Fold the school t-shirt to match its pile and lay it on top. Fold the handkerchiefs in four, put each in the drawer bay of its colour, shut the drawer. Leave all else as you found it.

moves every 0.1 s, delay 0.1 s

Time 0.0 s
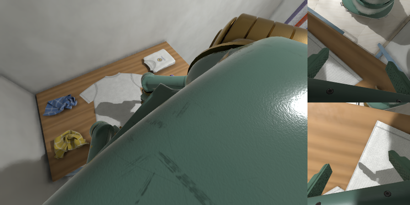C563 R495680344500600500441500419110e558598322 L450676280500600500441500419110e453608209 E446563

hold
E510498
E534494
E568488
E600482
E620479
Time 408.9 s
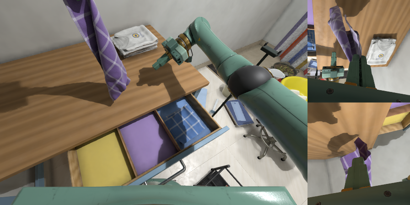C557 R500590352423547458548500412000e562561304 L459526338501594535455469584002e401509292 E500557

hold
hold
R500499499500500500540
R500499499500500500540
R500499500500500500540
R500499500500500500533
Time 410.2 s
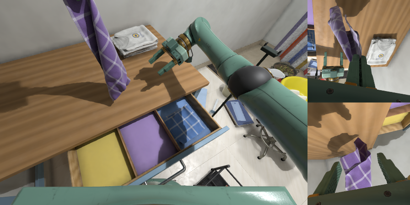C557 R500590352423547458548499412069e562561304 L459526337501594535456469584002e401509292 E500557

R499499497 L500499499500507503500
R499500497 L500499498500509503500e499497498
R499500497 L500499498500510504500e498494496
R499499497500500501500 L499499497501511504500
R499499497 L499499497501513505500
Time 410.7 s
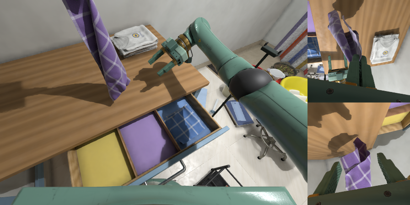C557 R500589350423547458548499412069e563562304 L459525337500594535471467590002e401507291 E500557

R498499497 L499499498500514505500e499499499
R498499497 L499500498500515506500
R498500496 L498500497500516506500
R498500496 L499500496500517506500e497500498
R498500496 L499500497500517506500e496497496
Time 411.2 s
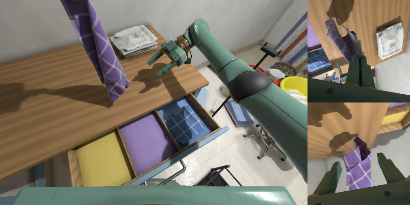C557 R499590349422547458548500412069e564564303 L459526336501594535500465594002e400508291 E500557

R498499496 L499499497500518507500
R498499495 L499499497500518507500e500498499
R498499496 L500499497501518507500
R499500497 L499499496501518507500
R498499497500500501500 L499499496500518507500e497500498
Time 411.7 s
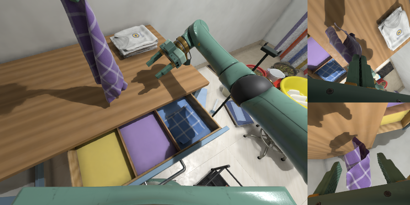C557 R498590347422547458548500412069e566566302 L458526335501594535535467588002e399508290 E500557

R498499496 L499500496500518507500e497498497
R498499496 L499500496500519507500e497498497
R498500496 L499499497500518506500e498499498
R498500496 L499499497500518506500
R499500496 L499500497500518507500e498501499
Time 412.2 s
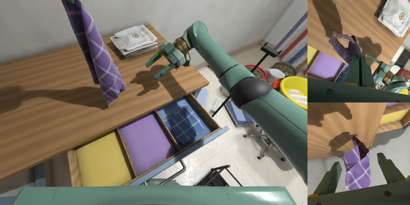C557 R497590346422546458548500412069e567568301 L458526333501594535566473571002e398507289 E500557

R499499497499500501500 L499500497500518507500
R498499496 L499499497500518507500e497498497
R498500496 L499499496500518507500
R498500496 L500499496501518507500e497498497
R498499496 L500499496501518506500e498497497
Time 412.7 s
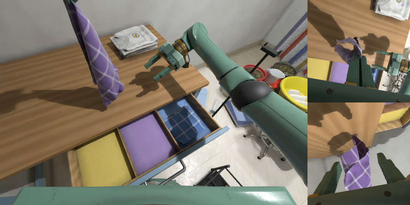C557 R496590344422545457548500412069e568570300 L457526332501594535588483544002e397507288 E500557

R498499496 L499499497500518506500e498501499
R498500496 L498500497500518507500
R498500496 L499500497500518507500e499500499
R498499496 L499500497500518507500
R498499496 L499499496500519507500e498497497
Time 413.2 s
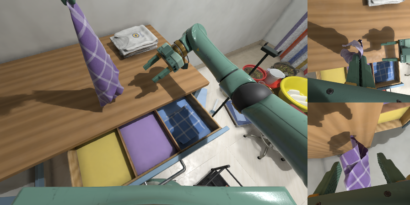C557 R495590342422545457548500412069e568571299 L457526330501594535599495512002e396507288 E500557

R498499496 L499499496500519507500e498497497
R498499496 L499499497500518507500e498499498
R498500496500500501500 L499500497500517506500
R498500496 L500500497501517506500e498499498
R498500496 L500499497501517506500
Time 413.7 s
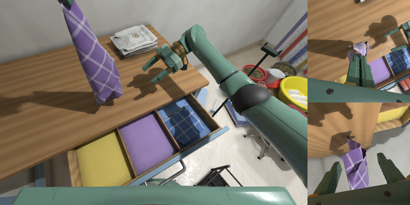C557 R494590340421545457548500412069e569573299 L456526329501594535597507478002e395507287 E500557

R498499496 L499498496500517506500e498499498
R498500497 L499500497500516506500e499498498
R499499498 L499500498500514506500
R499499497 L499499498500513505500
R499499497 L499499497500512504500e499500499
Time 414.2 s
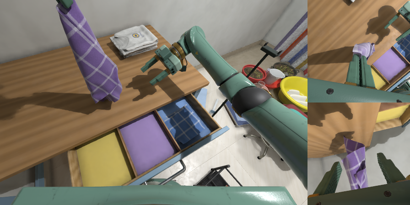C557 R493590339421545457548500412069e569574298 L456526327501594535586517452002e394506286 E500557

R499500498 L499500498500511504500e497497496
R499499498 L499500498500510504500
R499499498 L500499498500508503500
R499499498 L500499498500506502500
hold
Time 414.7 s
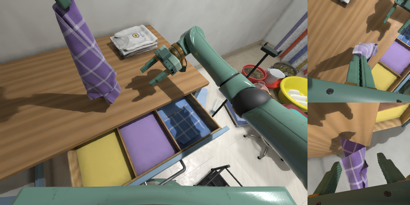C557 R492589338421545457548500412069e570574298 L455526327501594535574523437002e394506285 E500557

L500500499500501501500
hold
hold
L500499499
hold
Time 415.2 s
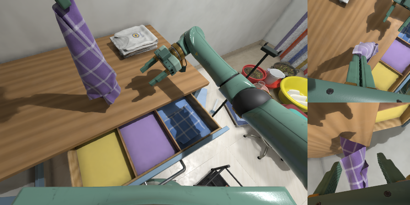C557 R492589338421545457548500412069e570575297 L455526327500594535573523436002e394506285 E500557

hold
hold
hold
hold
hold
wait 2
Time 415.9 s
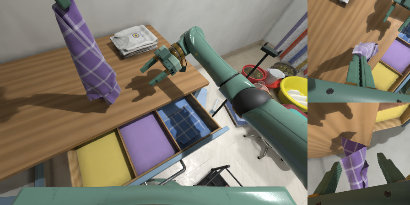C557 R492589338421545457548500412069e570575297 L455526326500594535573523436002e394506285 E500557

hold
hold
hold
hold
R500500499499500500500
R500499499499500500474 L500499499500501500500
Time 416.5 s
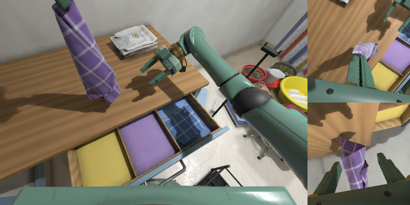C557 R492589338421545457548500412069e570575297 L455526326500594535573523436002e394506285 E500557

R499498499500500501500 L500499500500503501500
R498497498 L500499500501505502500
R497496497499500501500 L500500500501508503500e500500500
R496494496499500502500 L500500499500510504500e498497497
R495494495499500502500 L500499499500512504500
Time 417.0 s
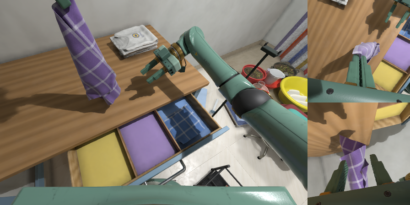C557 R491588337421543457548500412043e570575297 L455526327501594535566526429002e394506286 E500557

R496494495499500502500 L500499499500514505500
R496493496499500502500 L500500500500515505500e500502501
R495492496499500502500 L500500500500515505500
R495492495499500503500 L499499500500514505500e500500500
R495492495499500503500 L499499500500514506500
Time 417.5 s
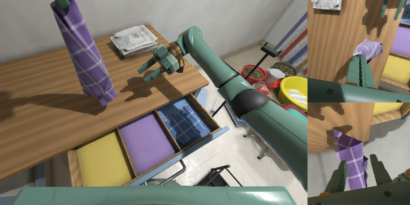C557 R488585335419539456548500412043e569576297 L455526327501594535543531415002e394506286 E500557

R495493495499500502500 L500499500500515506500
R494493495499500502500 L500500500500515506500e500500500
R494493495498500502500 L500500500501515505500
R494493495498500503500 L500499500501515505500
R494493495 L500499499500515506500
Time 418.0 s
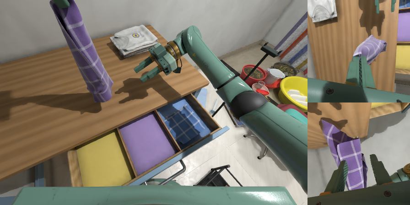C557 R486581333418535455547499412043e569577296 L455526327501594535515535407002e394507286 E500557

R494494495499500502500 L499499499500514506500
R494493495499500502500 L500499500500514505500
R494493495499500503500 L500499500500514505500
R495494496 L500500500500513505500
R496495496499499502500 L500500500500511504500
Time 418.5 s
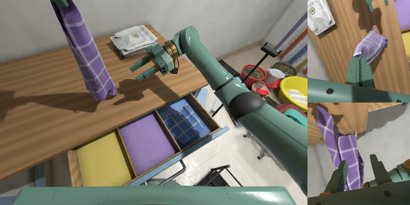C557 R482578330416530455547500412043e568578296 L455526327501594535487535407002e395509288 E500557

R497495496 L500499500500509504500
R498496497499500501500 L500499500501507503500
R499497498
hold
hold
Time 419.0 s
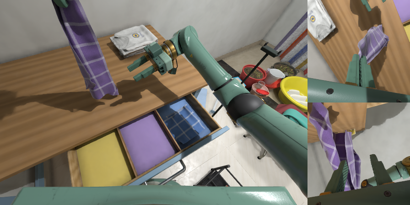C557 R481576329416528454548500412043e567578295 L455526328501594535474534410002e395510289 E500557

hold
L500499499
hold
hold
hold
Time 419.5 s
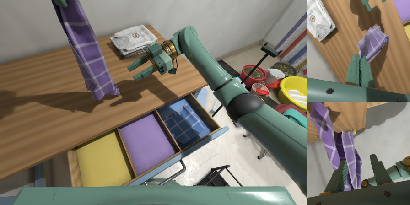C557 R481576329416528454548500412043e567578295 L455526327501594535474534410002e395510288 E500557

hold
hold
hold
hold
hold
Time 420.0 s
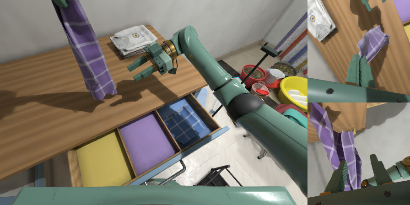C557 R481576329416528454548500412043e567578295 L455526327501594535474534410002e395510288 E500557

hold
hold
hold
hold
hold
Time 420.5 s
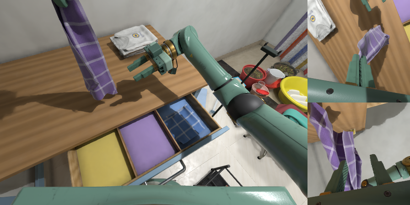C557 R481576329416528454548500412043e567578295 L455526327501594535474534410002e395510288 E500557

hold
hold
hold
hold
hold
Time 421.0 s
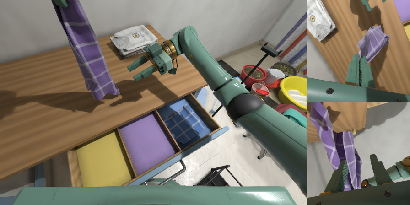C557 R481576329416528454548500412043e567578295 L455526327501594535474534410002e395510288 E500557

hold
hold
hold
hold
hold
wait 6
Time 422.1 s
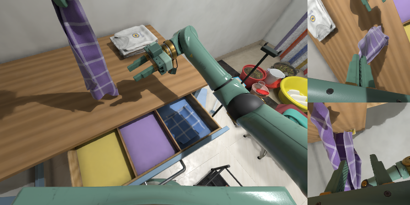C557 R481576329416528454548500412043e567578295 L455526327501594535474534410002e395510288 E500557

hold
hold
hold
hold
hold
